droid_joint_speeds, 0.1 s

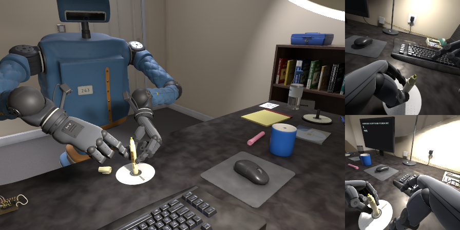R joints 79 37 -53 70 90 -59 11, 709 -180 114, -14 52 -84, 94 34 5, 51, tips 17 0 124, 28 92 125, 6 44 75, -13 40 66. L joints 72 10 -67 84 26 -63 111, 675 -80 48, 16 -69 -70, -91 -38 16, 4, tips 16 -30 123, 24 -57 125, 6 -44 66, -13 -42 60. Torso joints 205. Camera 1236 -378 407, -74 58 -33, 62 79 -1

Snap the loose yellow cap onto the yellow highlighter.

[0.08, -0.26, 0.13, -0.55, 0.48, -0.69, -1.59, 0.64, 0.000, 0.035, 0.001, -0.004, -0.032, 0.001, 0.000, 0.000, 0.000, 0.000, 0.000, 0.000, 0.00, 0.00, 0.00, 0.00, 0.00, 0.00, 0.00, 1.00, -0.005, 0.017, 0.002, 0.000, -0.015, 0.009, 0.000, 0.000, 0.000, 0.000, 0.000, 0.000, 0.000]
